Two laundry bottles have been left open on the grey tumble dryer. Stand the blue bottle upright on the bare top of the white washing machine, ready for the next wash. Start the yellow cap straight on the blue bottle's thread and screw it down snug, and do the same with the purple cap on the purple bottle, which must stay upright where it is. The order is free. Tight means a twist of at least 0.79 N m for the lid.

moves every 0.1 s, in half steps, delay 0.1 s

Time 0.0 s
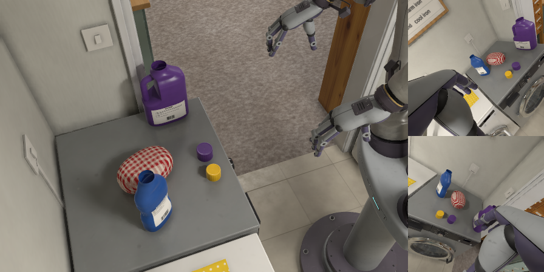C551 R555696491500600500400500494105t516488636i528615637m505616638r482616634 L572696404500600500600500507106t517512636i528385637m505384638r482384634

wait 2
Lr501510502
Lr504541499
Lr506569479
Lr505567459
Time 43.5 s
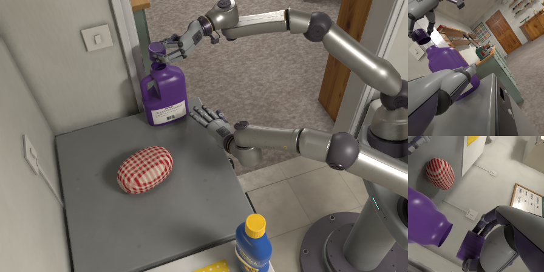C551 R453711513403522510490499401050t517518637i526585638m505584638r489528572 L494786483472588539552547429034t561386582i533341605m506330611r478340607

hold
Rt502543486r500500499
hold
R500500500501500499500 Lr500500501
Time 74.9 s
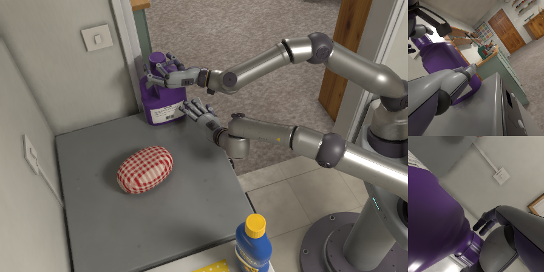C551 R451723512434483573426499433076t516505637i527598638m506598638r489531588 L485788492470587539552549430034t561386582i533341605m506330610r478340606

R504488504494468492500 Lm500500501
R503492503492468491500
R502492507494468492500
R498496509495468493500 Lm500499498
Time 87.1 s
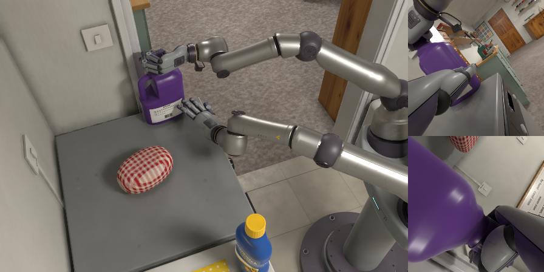C551 R437722519410495542458496409000t515537632i523559634m506548630r489528571 L484788495470587539552549430034t561386582i533341605m505330611r478340606

R499508499
R497516500
R496524499 Lm500499498
R494534500t504526490 Lm500500499
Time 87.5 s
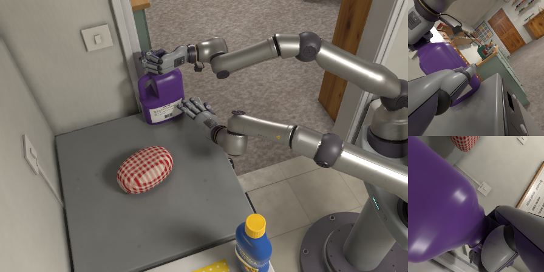C551 R437722519410494542458495409000t514537632i523559634m506548630r489528571 L484788495470587539552549430034t561386582i533341605m505330611r478340606

R493542499501504499500
R493550499501508499500t507526490 L499502501
R494552497503510497500
R494556500504514496500 L497502503
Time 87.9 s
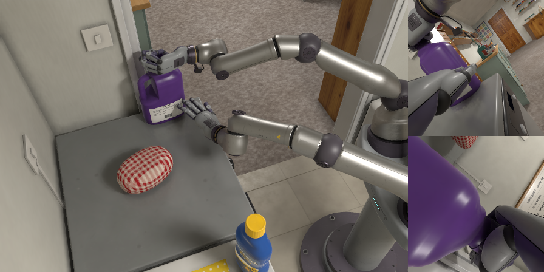C551 R437722520411494545455493411000t512537632i523558634m505548630r489528571 L484788495470587539552549430034t561386582i533341605m505330610r478340606

R493558499504518496500
R494560497504520498500 L497502503m500499500
R496560496504520498500 L497502503m500499500
R496560496504520498500 L497502503
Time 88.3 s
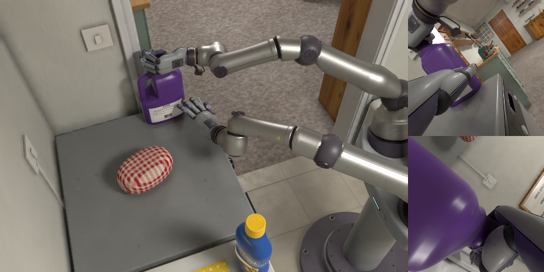C551 R437723522416495554446493416000t512537632i523557633m506548630r489528571 L483788495469586540551550431033t561386582i533341605m506332613r478340606

R497560495506520500500 Lm500501500
R497558492506520500500 Lm500499499
R497558489507516498500 L500504503
Lm500496495
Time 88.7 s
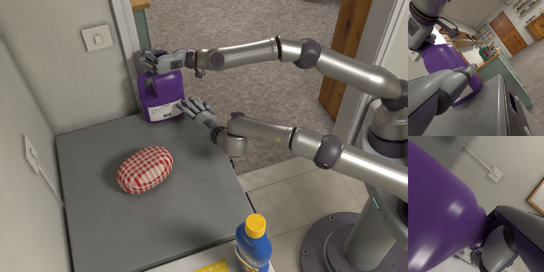C551 R438723524423496563437493423000t511537632i523557633m506548630r489528571 L483788495468586541551552431032t561386582i533341605m506334615r478340606

L502506504m500497496
Lm500495494
R491558484506504500500
hold
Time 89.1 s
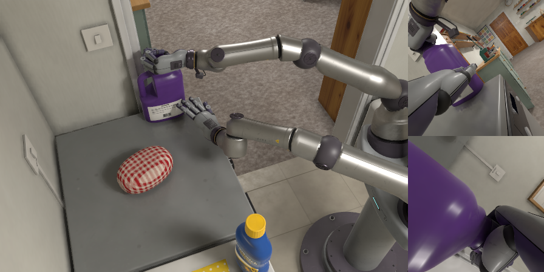C551 R439723524424496565436494424000t511537632i523557633m506548630r489528571 L482788495467585541550553432032t561386582i533341605m505334616r478340606

Lm500494492
R491558484507504498500 L503504505m500494492
R491560484507506498500 L506504508m500493491
R491560484507508498500 L508504509
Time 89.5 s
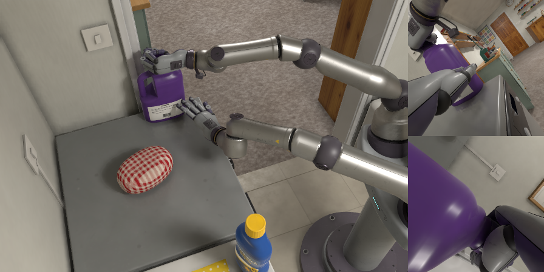C551 R439723524424496565435493424000t511537632i523557633m505548630r489528571 L483788495468585542551553432032t561386582i533341605m505334616r478340606

R491560484507508498500 L511504512m500491488
R489560485507508498500 L512504513m500490487
R488562484508508500500 L515502516m500490487
R486562482508508500500 L515502516m500489486
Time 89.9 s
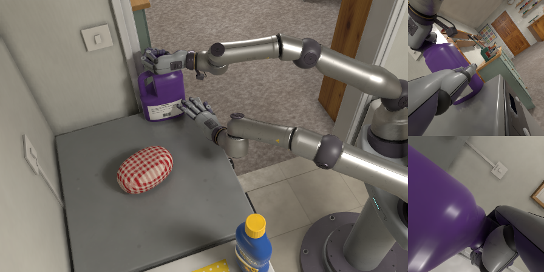C551 R440723525427497568432493427000t511537632i523557633m505548630r489528571 L483788496467585541552553433032t561386582i533341605m506334614r478340606

Lm500489485
L511502515m500489485
hold
Lm500489486
R483562483506504500500
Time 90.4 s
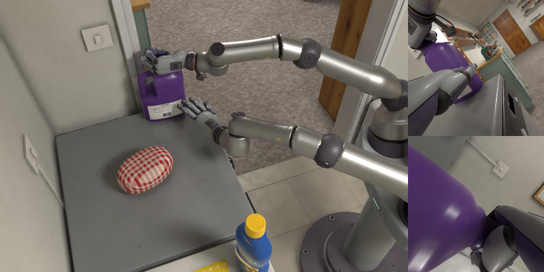C551 R440723525428496570431494428000t511537632i523557633m506548630r489528571 L484789496468585541554552434033t561386582i533341605m505332612r478340606

R479562481
R475562483507506498500 L509498514m500490485
R473562482507508498500
R471560479
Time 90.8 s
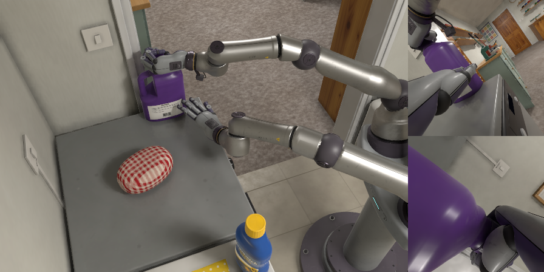C551 R439723525429497570430493429000t511537632i523556633m506548630r489528571 L484789496468585541554552434034t561386582i533341605m505331612r478340606

R468560479510506501500 Lm500490485
R468560479
R469560478509504502500
L506498511
